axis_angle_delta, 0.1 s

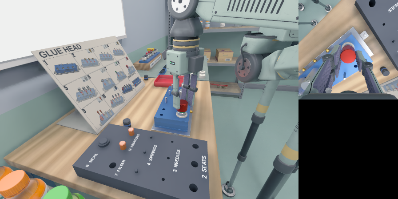R 466 216 65, 0 0 -100, 63 78 0, 32. Base. Camera 434 593 277, 30 -82 -48, -95 -31 -6

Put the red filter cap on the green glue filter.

position: 0.0 0.0 -0.1; gripper: 2.3
base: 0.0 0.0 0.0
